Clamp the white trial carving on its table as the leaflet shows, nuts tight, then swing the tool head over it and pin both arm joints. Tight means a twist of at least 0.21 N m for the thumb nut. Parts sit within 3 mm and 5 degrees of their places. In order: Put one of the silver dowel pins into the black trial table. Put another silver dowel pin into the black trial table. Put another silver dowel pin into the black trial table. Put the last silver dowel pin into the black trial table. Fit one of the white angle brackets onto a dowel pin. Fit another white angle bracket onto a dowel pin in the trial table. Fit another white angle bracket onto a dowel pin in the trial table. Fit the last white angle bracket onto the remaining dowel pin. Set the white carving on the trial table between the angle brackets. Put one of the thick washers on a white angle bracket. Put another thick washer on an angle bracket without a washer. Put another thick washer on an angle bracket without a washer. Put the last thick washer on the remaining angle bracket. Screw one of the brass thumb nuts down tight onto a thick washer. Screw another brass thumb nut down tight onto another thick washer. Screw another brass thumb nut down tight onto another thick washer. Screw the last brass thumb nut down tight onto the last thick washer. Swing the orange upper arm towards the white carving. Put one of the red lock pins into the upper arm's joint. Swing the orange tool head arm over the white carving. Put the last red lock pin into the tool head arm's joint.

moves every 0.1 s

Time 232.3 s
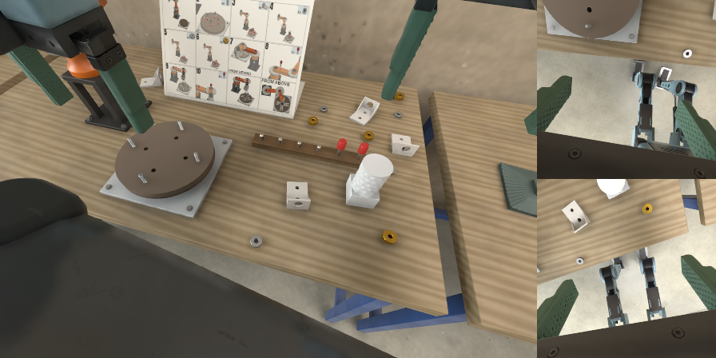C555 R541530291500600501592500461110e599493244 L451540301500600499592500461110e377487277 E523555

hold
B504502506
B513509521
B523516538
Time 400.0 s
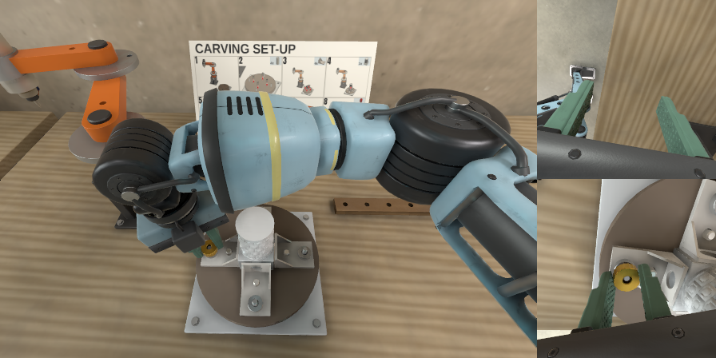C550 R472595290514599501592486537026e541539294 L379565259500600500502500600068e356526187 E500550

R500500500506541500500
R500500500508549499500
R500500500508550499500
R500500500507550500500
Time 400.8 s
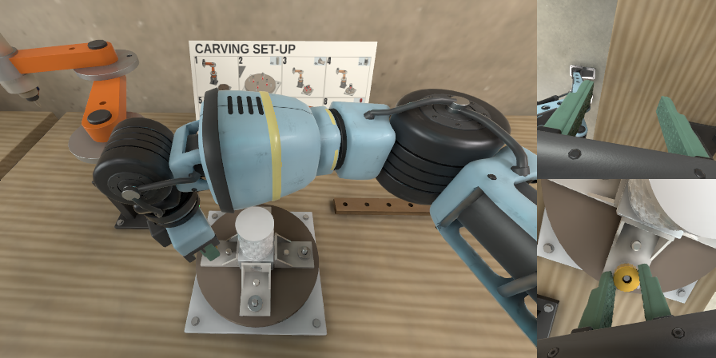C550 R472594290515599500546493412026e541539294 L379565259500600500502500600068e356526187 E500550

R499500500508551500500
R499501500508551500500e500496500
R499501501508550500500
R499500501508550500500
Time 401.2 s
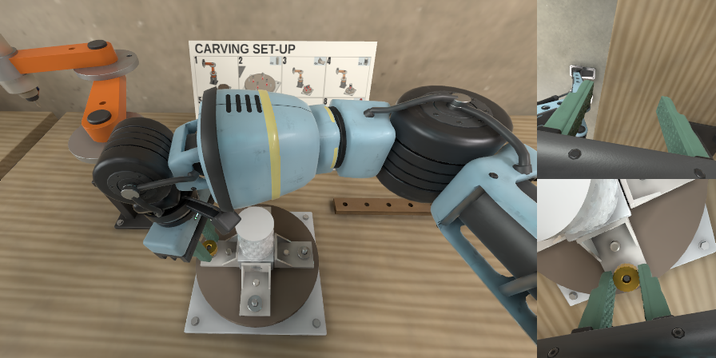C550 R472595290515599499472504404026e541538294 L379565259500600500502500600068e356526187 E500550

R499500501508551500500
R499500501509551499500
R500500501509550499500
R500500501508550499500
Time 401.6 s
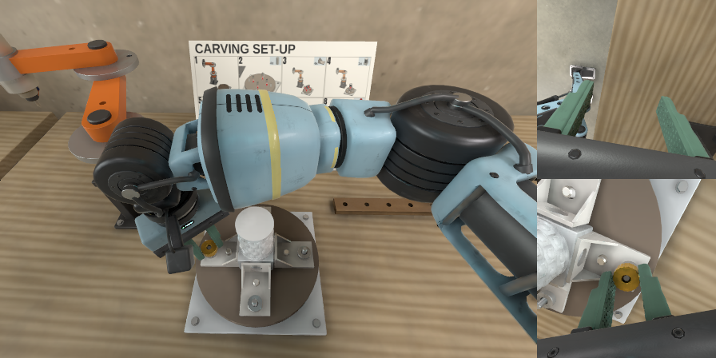C550 R472595290514599500413512452026e541538294 L379565259500600500502500600068e356526187 E500550

R500500501508550499500
R500500501508550499500
R500500501508551499500
R500500501508551499500
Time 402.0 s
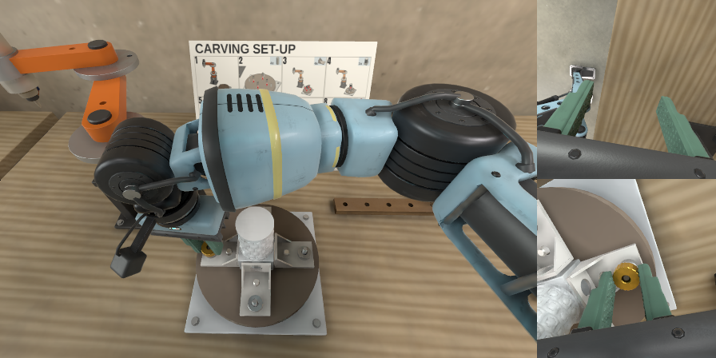C550 R472595290514599500404514526027e541538294 L379565259500600500502500600068e356526187 E500550

R500500501507548500500
R500500500504530500500
hold
R499501500500502499500
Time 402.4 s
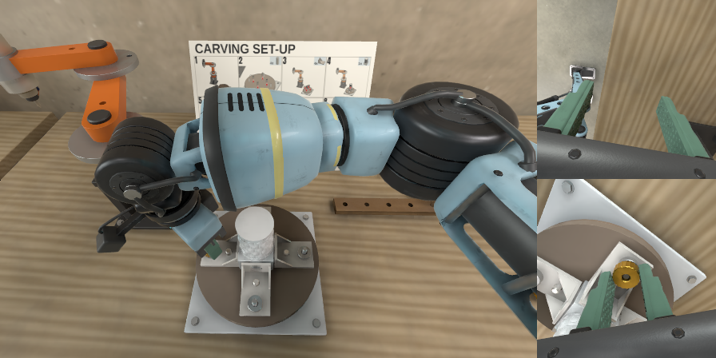C550 R472594290514599500426510566028e542537294 L379565259500600500502500600068e356526187 E500550

hold
hold
R499501500502511500500
R499501500503522500500
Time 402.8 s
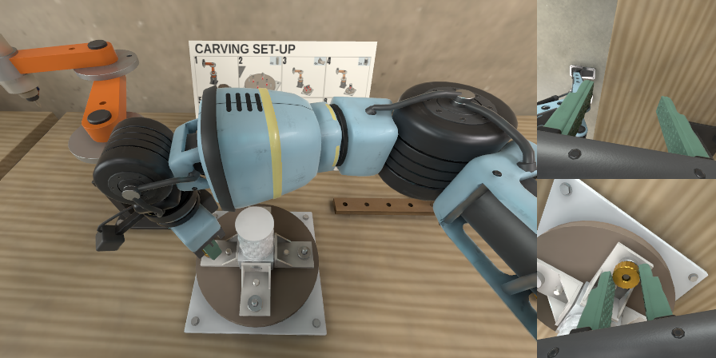C550 R472594290514599501431509572028e541537294 L379565259500600500502500600068e356526187 E500550

R499501500503525500500
R500501501503523500500
R500501501503517500500
R500501501502512500500
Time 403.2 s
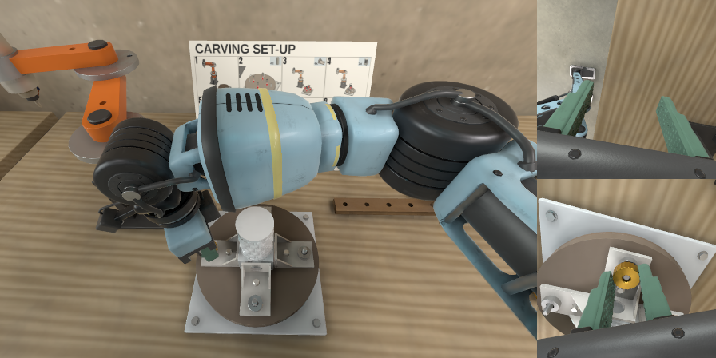C550 R472594290514599501457505590027e541537294 L379565259500600500502500600068e356526187 E500550

R500501501501508500500
R500500501500505500500
R500500501500503500500
hold
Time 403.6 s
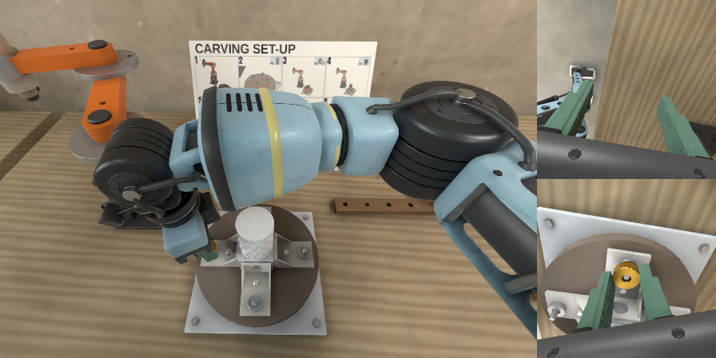C550 R472594290514599501464505593027e541537294 L379565259500600500502500600068e356526187 E500550

hold
R499500501500501500513
hold
hold
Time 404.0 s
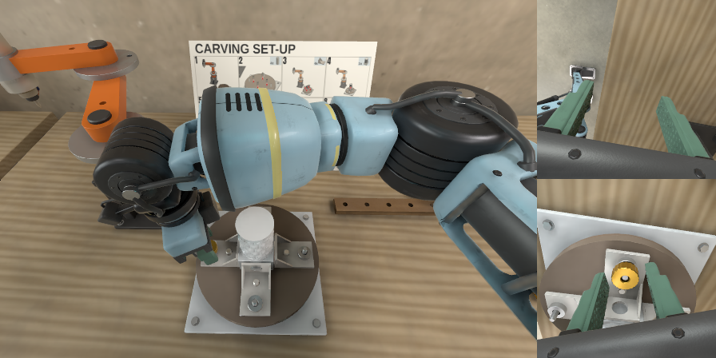C550 R472594290514599501465504594040e541537294 L379565259500600500502500600068e356526187 E500550

hold
R501495503
R502484509
R505482522500498500500
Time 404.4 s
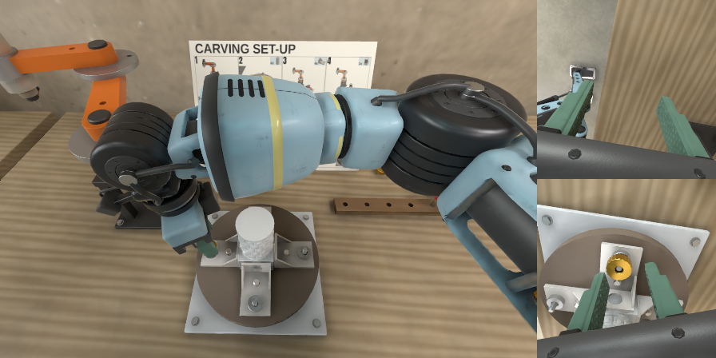C550 R472590293514599501465504593040e542535294 L379565259500600500502500600068e356526187 E500550

R509489538500496500500
R519496545498489501500
R531499541497479501500
R540501534497470502500
